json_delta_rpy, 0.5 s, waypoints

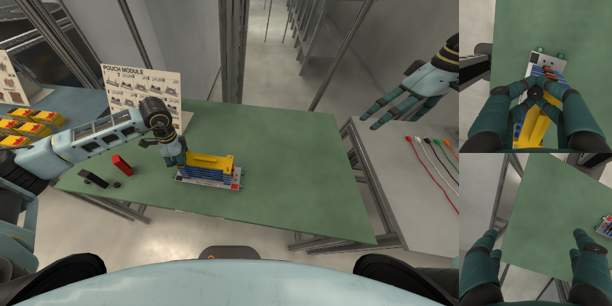R 449 -440 340, 0 0 -100, -25 97 0, 112, tips 19 -66 131, 19 66 131, -19 66 131, -19 -66 131. L 433 188 140, 0 0 -100, 99 11 0, 0, tips 19 7 131, 19 -6 131, -19 -6 131, -19 7 131. Base. Head 0 54. Camera 126 -1 622, 58 0 -81, 0 -100 0

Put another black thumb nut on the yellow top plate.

{"right": {"position": {"x": 0.1, "y": 0.1, "z": 0.1}, "rotation": {"roll": 0.0, "pitch": 0.1, "yaw": 0.0}, "thumb": {"thumb_x": 0.0, "thumb_y": 0.2, "thumb_z": 0.1}, "index": {"index_x": 0.0, "index_y": -0.3, "index_z": 0.1}, "middle": {"middle_x": 0.0, "middle_y": -0.3, "middle_z": 0.1}, "ring": {"ring_x": 0.0, "ring_y": 0.4, "ring_z": 0.2}}, "left": {"position": {"x": 0.1, "y": -0.1, "z": -0.3}, "grip": 0.14, "thumb": {"thumb_x": 0.0, "thumb_y": 9.4, "thumb_z": 0.1}, "index": {"index_x": 0.0, "index_y": -10.0, "index_z": 0.4}, "middle": {"middle_x": 0.0, "middle_y": -9.6, "middle_z": 0.1}, "ring": {"ring_x": 0.0, "ring_y": 9.5, "ring_z": 0.1}}, "base": {"forward": -0.1, "left": -0.1, "turn_left": 0.0}}
